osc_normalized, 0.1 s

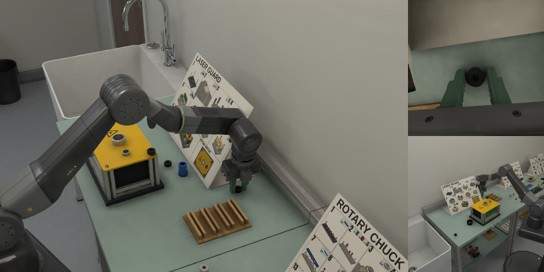R 706 -238 896, 7 16 -98, 90 -43 0, 29. Base. Camera -224 -1004 1923, 59 58 -57, 69 -72 -1

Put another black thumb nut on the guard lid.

[0.000, 0.000, 0.000, 0.000, 0.000, 0.000, 0.98, 0.000, 0.000, 0.000]
